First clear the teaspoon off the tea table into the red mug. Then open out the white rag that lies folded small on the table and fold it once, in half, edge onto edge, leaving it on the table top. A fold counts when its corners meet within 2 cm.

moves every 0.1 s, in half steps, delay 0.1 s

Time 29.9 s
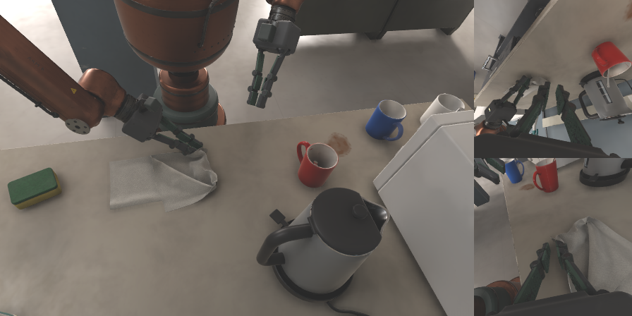C554 R481652366577564496495499400017e388534361 L521622384478574437572469438017e583543495

R481494511500500500508
R461484517
R447460522
R449440516500502503500e494414552
R462442490501514518500
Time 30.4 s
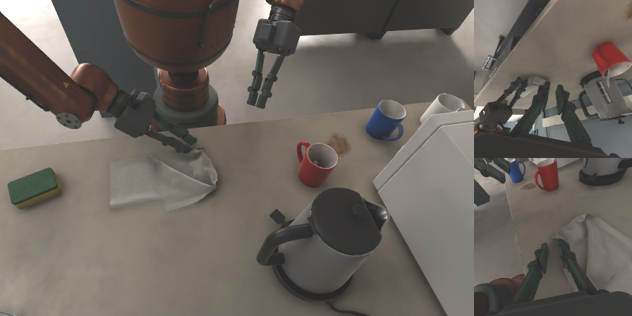C554 R475649368577564496495499400025e387529364 L521622384478574437572469438017e583543495

R477458461501528531500
R490478448503532535500
R497490452505530529500e501476518
R500494459506528525500e523476503
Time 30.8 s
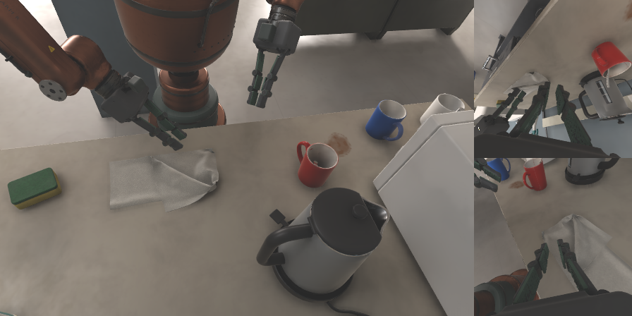C554 R470641362563576485480498402025e386514374 L521622384478574437572469438017e583543495

R498496458506528525500e552464496
R498498455506528525500e583450492
R498500448507534526500
R501500442512540527500
